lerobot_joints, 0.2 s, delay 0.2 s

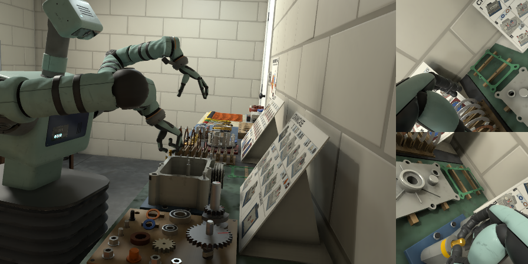R joints 113 14 -79 106 91 -98 124, 367 171 961, -1 -1 -100, 90 44 -1, 5, tips 15 26 90, 16 49 93, 5 37 53. L joints 88 136 -56 128 130 -79 54, 353 424 1132, 0 0 -100, -99 -16 0, 81, tips 13 10 103, 18 -89 104, 3 -90 105. Torso joints 200. Camera 741 -872 1241, -26 95 -18, 96 28 6
{"right_j1.pos": 112.6, "right_j2.pos": 13.9, "right_j3.pos": -79.4, "right_j4.pos": 105.6, "right_j5.pos": 91.0, "right_j6.pos": -97.6, "right_j7.pos": 124.0, "right_grip.pos": 6, "right_thumb_x.pos": 14.9, "right_thumb_y.pos": 25.5, "right_thumb_z.pos": 90.3, "right_index_x.pos": 16.1, "right_index_y.pos": 48.6, "right_index_z.pos": 93.5, "right_middle_x.pos": 5.4, "right_middle_y.pos": 37.3, "right_middle_z.pos": 52.8, "left_j1.pos": 88.4, "left_j2.pos": 136.1, "left_j3.pos": -56.3, "left_j4.pos": 128.2, "left_j5.pos": 130.0, "left_j6.pos": -79.2, "left_j7.pos": 53.7, "left_grip.pos": 100, "left_thumb_x.pos": 12.7, "left_thumb_y.pos": 10.3, "left_thumb_z.pos": 103.3, "left_index_x.pos": 17.8, "left_index_y.pos": -89.0, "left_index_z.pos": 104.3, "left_middle_x.pos": 3.4, "left_middle_y.pos": -89.5, "left_middle_z.pos": 105.2, "t1.pos": 200.5}

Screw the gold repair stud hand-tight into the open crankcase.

{"right_j1.pos": 96.4, "right_j2.pos": 19.9, "right_j3.pos": -68.1, "right_j4.pos": 102.7, "right_j5.pos": 92.9, "right_j6.pos": -72.9, "right_j7.pos": 46.3, "right_grip.pos": 10, "right_thumb_x.pos": 14.9, "right_thumb_y.pos": 23.8, "right_thumb_z.pos": 90.3, "right_index_x.pos": 15.1, "right_index_y.pos": 55.6, "right_index_z.pos": 91.4, "right_middle_x.pos": 5.4, "right_middle_y.pos": 36.2, "right_middle_z.pos": 59.5, "left_j1.pos": 88.4, "left_j2.pos": 136.2, "left_j3.pos": -56.5, "left_j4.pos": 128.1, "left_j5.pos": 130.0, "left_j6.pos": -79.1, "left_j7.pos": 53.4, "left_grip.pos": 100, "left_thumb_x.pos": 12.7, "left_thumb_y.pos": 10.3, "left_thumb_z.pos": 103.3, "left_index_x.pos": 17.8, "left_index_y.pos": -89.0, "left_index_z.pos": 104.3, "left_middle_x.pos": 3.4, "left_middle_y.pos": -89.5, "left_middle_z.pos": 105.2, "t1.pos": 200.5}
